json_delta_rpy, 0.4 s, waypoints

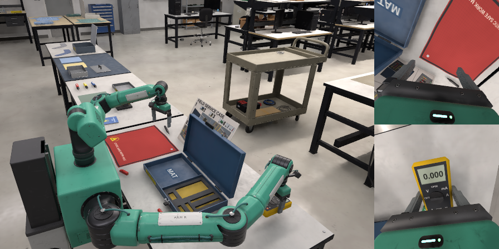R 769 -271 71, 0 0 -100, 5 -100 0, 74. L 519 440 190, 0 0 -100, -42 91 0, 110. Base. Camera 26 -948 942, 38 80 -46, 91 -42 2

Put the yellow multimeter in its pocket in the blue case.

{"right": {"position": {"x": -139.8, "y": 1.4, "z": 29.1}, "rotation": {"roll": 0.1, "pitch": 0.2, "yaw": 0.0}, "grip": 0.62}, "left": {"position": {"x": -0.3, "y": -0.5, "z": 0.3}}}
